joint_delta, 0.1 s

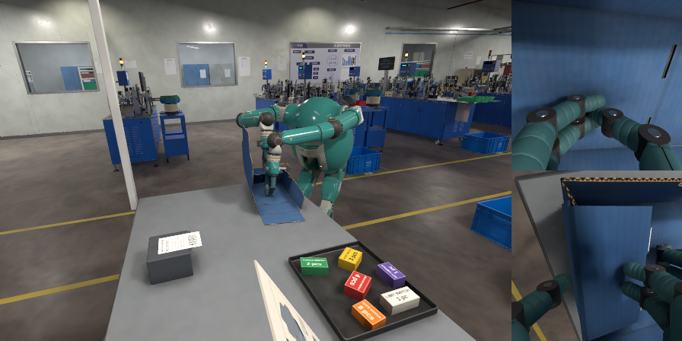R joints 109 37 -64 81 77 -87 21, 597 3 887, 22 12 -97, 67 70 24, 53, tips 0 -36 146, 12 35 144, -12 34 146. L joints 111 31 -76 42 84 -77 -98, 713 102 817, 19 -1 -98, 67 73 13, 0, tips 0 1 142, 12 0 143, -12 -1 145. Torso joints 381. Base. Camera 1603 712 1304, -75 -58 -33, -60 80 -3

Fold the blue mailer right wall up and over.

R497477482463501491483497t500500500i500496505m500499501 L493488500474503507483500t500481488i500513494m500516491 T498
